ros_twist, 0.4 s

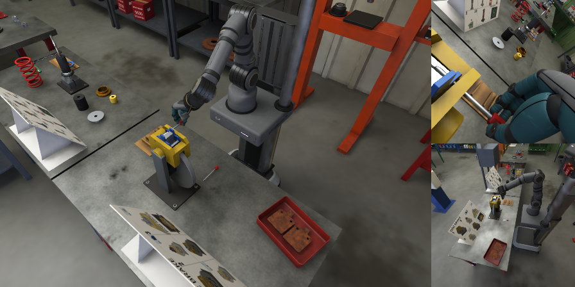R 417 -22 276, 5 0 -100, -1 -100 0, 9, tips 11 28 104, 20 50 105, 5 50 105. Base. Camera 904 569 987, -51 -44 -74, -65 76 0

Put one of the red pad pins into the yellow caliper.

twist: {linear: {x: -0.009, y: 0.002, z: 0.000}, angular: {x: 0.00, y: 0.00, z: 0.00}}
gripper: {position: 0.000}
thumb: {thumb_x: -0.003, thumb_y: -0.017, thumb_z: 0.008}
index: {index_x: 0.003, index_y: 0.010, index_z: 0.003}
middle: {middle_x: 0.001, middle_y: 0.007, middle_z: 0.003}
cmd_vel: {linear: {x: 0.000, y: 0.000}, angular: {z: 0.000}}
